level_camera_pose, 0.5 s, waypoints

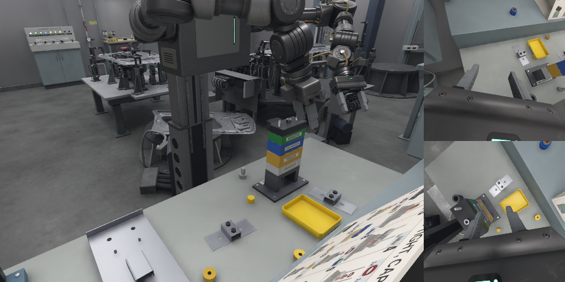R 248 258 633, 34 94 9, 25 0 -97, 50. L 499 310 854, 9 70 -71, -99 0 -13, 66. Base. Camera 528, -1 45 89, 100 2 0
R562565408534594509525500403050 L625578464509570429401500487066 B500500500

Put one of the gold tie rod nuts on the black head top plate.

R557588382546587483467500406050 L625577463509570429401500487066
